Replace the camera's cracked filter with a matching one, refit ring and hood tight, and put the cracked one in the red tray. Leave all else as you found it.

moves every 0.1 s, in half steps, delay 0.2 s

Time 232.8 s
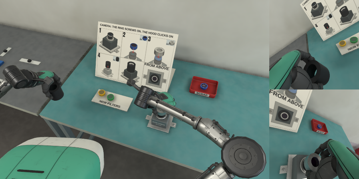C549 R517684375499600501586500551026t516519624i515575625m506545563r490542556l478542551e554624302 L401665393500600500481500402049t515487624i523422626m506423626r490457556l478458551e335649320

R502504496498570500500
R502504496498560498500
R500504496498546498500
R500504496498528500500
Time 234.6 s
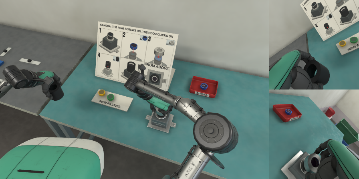C549 R517684375500600501599500489038t515510624i515583626m506544566r490542558l478541552e543620312 L401665393500600500481500402049t515487624i523422626m506423626r490457556l478458551e334649320

Rm500499505r500497504
Rm500499504r500498504l501500504
R500500500500494500500r500499504l500500502
R500502498498480500500r500500502
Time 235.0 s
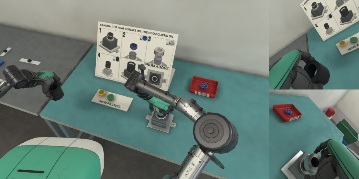C549 R517684375500600501599500489043t515507624i515587626m506543573r490540563l479539558e543620312 L401665393500600500481500402049t515487624i523422626m506423626r490457556l478458551e334649320

R500502496498460500500r500500502l500500501
R500500498498438500500
R500498498500422500500
R500498500500416500500
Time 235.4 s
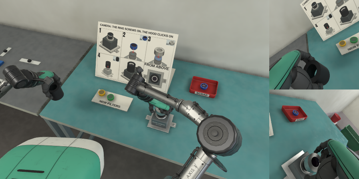C549 R517684375500600500599500514043t515507624i515587626m506543574r490540566l479539559e547621308 L401665393500600500481500402049t515487624i523422626m506423626r490457556l478458551e334649320

R500498498500414500500
R500498500500414500500
R500498498502414502500e560562440
R500498498502416502500
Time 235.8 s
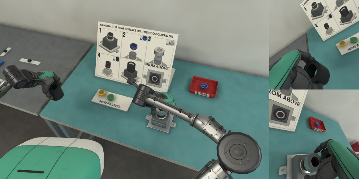C549 R517684375500600499574500567043t515507624i515587626m506543574r490540566l479539560e558627297 L401665393500600500481500402049t515487624i523422626m506423626r490457556l478458551e334649320

R502498498500416500500
R502498498500414500500
R500498500500414500500
R500498500500414502500
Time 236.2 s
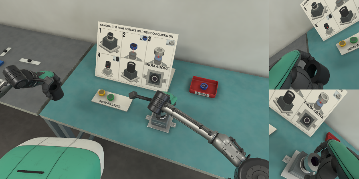C549 R517684375500600499524501597043t515507624i515587626m506543574r490540566l479539560e567640286 L401665393500600500481500402049t515487624i523422626m506423626r490457556l478458551e334649320

R500500500500414500500
R500500500500414502500
R500498500500414502500
R502498500500414500500
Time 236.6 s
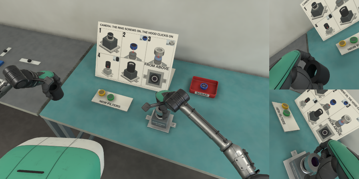C549 R517683375500600500466501594043t515507624i515587626m506543574r490540566l479539560e570647281 L401665393500600500481500402049t515487624i523422626m506423626r490457556l478458551e334649320

R502498500500414500500e493488527
R502498500500414500500
R500498500500414502500
R500498500500412500500
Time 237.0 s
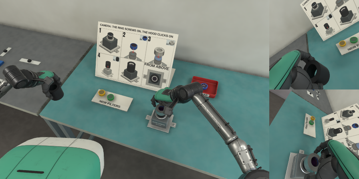C549 R517683375500600500419501559043t515507624i515587626m506543574r490540566l479539560e569645286 L401665393500600500481500402049t515487624i523422626m506423626r490457556l478458551e334649320

R500498498500412500500
R500498498500414500500
R500498500500420500500
R500500500500434500500
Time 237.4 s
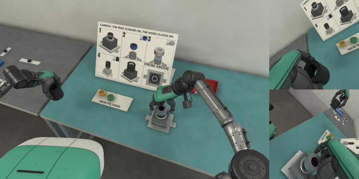C549 R517683374500600500400500503043t515507624i515587626m506543574r490540566l479539560e563640298 L401665393500600500481500402049t515487624i523422626m506423626r490457556l478458551e334649320

R500500500500452500500
R500500500500476500500
R500498500500492500500
hold
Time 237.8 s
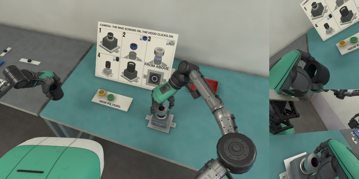C549 R517683375500600500405500468043t515507624i515587626m506543574r490540566l479539560e558638306 L401665393500600500481500402049t515487624i523422626m506423626r490457556l478458551e334649320

hold
Rt500501500
Rt500505500i500496500
hold
Rt500504500i500496500
Rt500504500i500495500
Ri500495500
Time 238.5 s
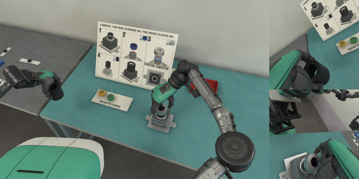C549 R517683375500600500405500468037t515511624i515583626m506543574r490540566l479539560e558637306 L401665393500600500481500402049t515487624i523422626m506423626r490457556l478458551e334649320

Rt500503500i500495500
Rt500503500i500495500
Rt500504500i500495500
Rt500504500i500499500
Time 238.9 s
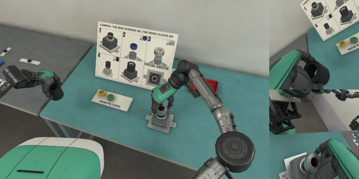C549 R517683375500600500405500468029t515516624i515577626m506543574r490540566l479539560e558637306 L401665393500600500481500402049t515487624i523422626m506423626r490457556l478458551e334649320

Rt500499500
Rt500506500i501492499r500500499l500500499
Rt501514498i502483497m500500497r500500497l500500497
Rt502522495i503476494l501500497
Rm500500497r500500497
Rt502522495i503477494m500500497r500500497l501501498
R500500498500504500500m500500497l500500498
R500502498500516500500m500500497r500500497l500500498
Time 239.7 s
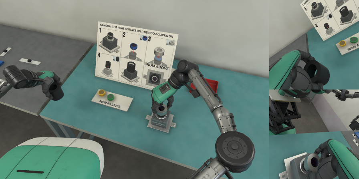C549 R517683375500600500405500468026t515518624i515575625m506543570r490540563l479539557e558638306 L401665393500600500481500402049t515487624i523422626m506423626r490457556l478458551e334649320

R502502498500532500500m500500497r500500497l500500498
R502504500500550500500
R502504500500562500500m500500497r500501498l500501498
R502502498500568500500
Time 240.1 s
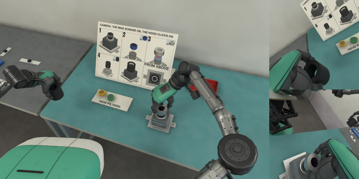C549 R517683375500600500402500482026t514518624i516575625m507543566r490540559l479540554e561638302 L401665393500600500481500402049t515487624i523422626m506423626r490457556l478458551e334649320

R502504498500570500500
R502504500500570500500t504521496i501477495m500501499r499501498l500501499
R502502500500570500500
R502504500500570500500
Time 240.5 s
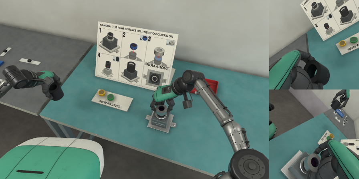C549 R517683375500600500404500528026t514518624i516575625m507543564r490541558l479541552e566642291 L401665393500600500481500402049t515487624i523422626m506423626r490457556l478458551e334649320

R502504498500570500500m500501499r500502499l500501499
R502504498500568500500
R502504498500568500500
R502504500500570500500
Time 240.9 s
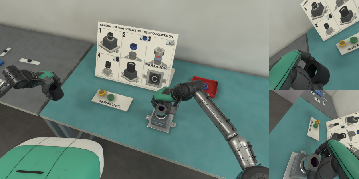C549 R517683375500600500427500569026t516519624i514576625m506545563r490542556l478542551e569646283 L401665393500600500481500402049t515487624i523422626m506423626r490457556l478458551e334649320

R502504500500570500500
R502504498500570500500
R502502498498570498500t500520495
R502504498498570498500
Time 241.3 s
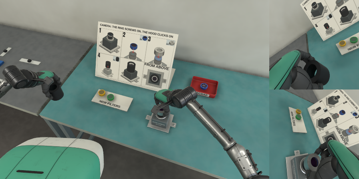C549 R517683375499600500467500594026t517519624i514576625m506545563r490543556l478542551e570647281 L401665393500600500481500402049t515487624i523422626m506423626r490457556l478458551e334649320

R502504498500570498500
R502504498500570500500
R502504498498570500500
R502504498498570498500
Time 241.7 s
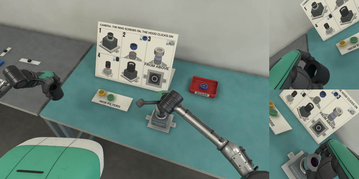C549 R517683375499600501514500599026t517519624i514576625m506545563r490543556l478542551e567639284 L401665393500600500481500402049t515487624i523422626m506423626r490457556l478458551e334649320

R502504498498570498500t499520495
R502504498498570498500
R502504498498570500500
R502504498498570498500
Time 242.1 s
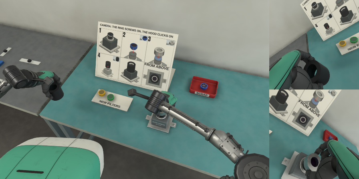C549 R517683375499600501558500582026t516519624i514575625m506545563r490543556l478542551e560626292 L401665393500600500481500402049t515487624i523422626m506423626r490457556l478458551e334649320

R502504498498570498500
R502504498498570500500
R502502498498570500500
R502504496498570500500
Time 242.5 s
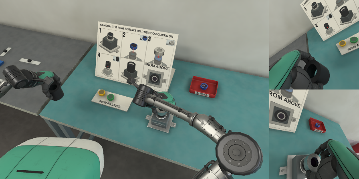C549 R517683375500600501589500546026t516518624i514575625m506545563r490543556l478542551e549618301 L401665393500600500481500402049t515487624i523422626m506423626r490457556l478458551e334649320

R502504496498566500500
R500504496498554500500t499522495
R500504496498538500500
hold
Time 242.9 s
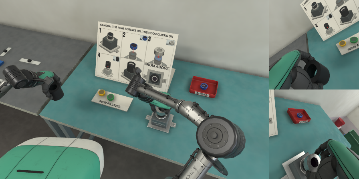C549 R517683375500600501600500502027t516518624i514574625m506545563r490543556l478542551e541615309 L401665393500600500481500402049t515487624i523422626m506423626r490457556l478458551e334649320

R502502496498506500500
hold
hold
R500498498500500500500t499514498i502485497
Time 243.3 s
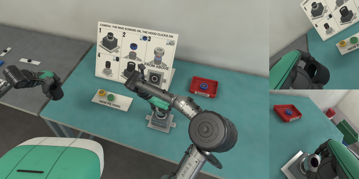C549 R517683375500600501599500489027t515518624i515574625m506545563r490543556l478542551e540615310 L401665393500600500481500402049t515487624i523422626m506423626r490457556l478458551e334649320

Rt500503500i501496500
Rt500499500i500501500
R500500498t500499500i500502500
Rt500499500i500502500
Rt500498500i500502500
Rt500494500i500507500m500499503r500499502l500499501
Rt500491500i500510500m500499507r500497503l501497503
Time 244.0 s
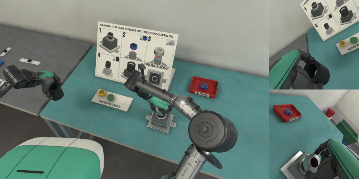C549 R517683375500600500599500489031t516514624i515577626m506545563r490543556l478542551e540615310 L401665393500600500481500402049t515487624i523422626m506423626r490457556l478458551e334649320

Rt499494500m500498507r500498506l501498506
Rm500499507r500499504l501498505
Rm500500505l500500502
Rr500500502l500500502
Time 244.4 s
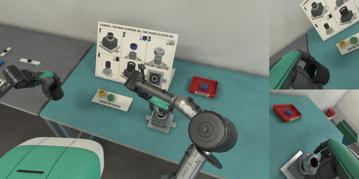C549 R517683375500600500599500489043t515507624i515587626m506543570r490541561l479539556e540615310 L401665393500600500481500402049t515487624i523422626m506423626r490457556l478458551e334649320

R500500500500496500500l500500502
R500502498500480500500m500500501r500500502
R500502498500460500500r500500502l500500502
R502500498500438500500r500500502
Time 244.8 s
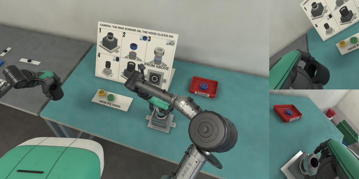C549 R517683375500600500600500494043t515507624i515587626m506543574r490541563l479539558e540615309 L401665393500600500481500402049t515487624i523422626m506423626r490457556l478458551e334649320

R502498498500424500500r500500502
R502500498500416500500
R500500498500414500500
R498500498500414500500
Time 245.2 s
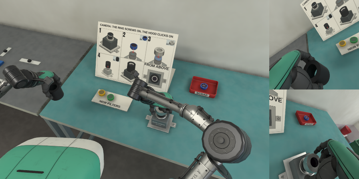C549 R517683375500600500594500535043t515507624i515587626m506543574r490540565l478539559e546616304 L401665393500600500481500402049t515487624i523422626m506423626r490457556l478458551e334649320

R498498498500414500500
R500498500500416500500
R500498500500416502500
R502500498500414502500
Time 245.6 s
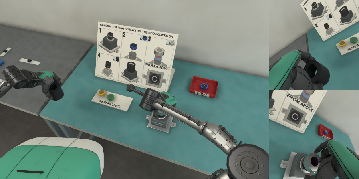C549 R517683375500600500552500586043t515507624i515587626m506543574r490540566l478539559e561628289 L401665393500600500481500402049t515487624i523422626m506423626r490457556l478458551e334649320

R502500498500414500500
R502500500500414500500
R500500500500414500500
R502500500502414502500
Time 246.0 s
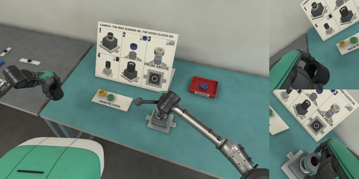C549 R517683374500600499495501600043t515507624i515587626m506543574r490540566l478539559e569642281 L401665393500600500481500402049t515487624i523422626m506423626r490457556l478458551e334649320

R502498500502414500500
R502498500500414500500e498500516
R500498500500414500500
R500500500500414500500
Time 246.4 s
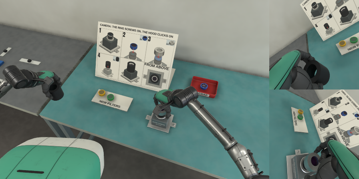C549 R517683374500600500440500580043t515507624i515587626m506543574r490540566l478539559e569645282 L401665393500600500481500402049t515487624i523422626m506423626r490457556l478458551e334649320

R500498500500414500500
R500498498500414500500
R500498498500412500500
R498500500500412500500
